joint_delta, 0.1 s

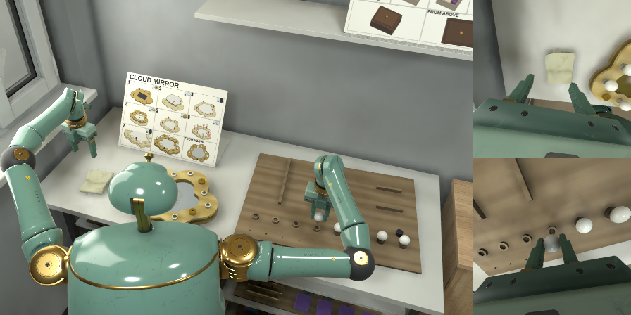R joints 118 102 -76 113 -137 140 -19, 388 -525 73, 0 0 -100, -39 -92 0, 30. L joints 147 27 -126 61 -90 110 -39, 674 269 141, 0 -1 -100, -46 -89 0, 70. Torso joints 107. Base. Camera -585 -162 1163, 76 -7 -65, -7 -100 2

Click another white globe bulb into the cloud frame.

R469476572487458580456494 L500500500499500500500500 B500500500
